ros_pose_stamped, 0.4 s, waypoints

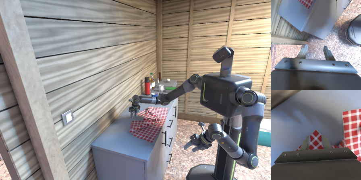R 606 -519 66, 10 -25 -96, -93 -36 -1, 40. L 497 176 161, 32 -49 -81, -85 21 -47, 55. Camera 1047 769 830, -33 -88 -34, -93 37 -6
right_pose: {position: {x: 0.6063, y: -0.5186, z: 0.0659}, orientation: {x: 0.816, y: -0.562, z: 0.114, w: 0.073}}
right_gripper: {position: 0.0399}
left_pose: {position: {x: 0.4972, y: 0.1760, z: 0.1606}, orientation: {x: 0.545, y: -0.779, z: 0.311, w: 0.009}}
left_gripper: {position: 0.0548}

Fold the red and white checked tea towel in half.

right_pose: {position: {x: 0.6181, y: -0.5224, z: 0.0594}, orientation: {x: 0.818, y: -0.561, z: 0.107, w: 0.073}}
left_pose: {position: {x: 0.4968, y: 0.1764, z: 0.1607}, orientation: {x: 0.545, y: -0.779, z: 0.311, w: 0.009}}
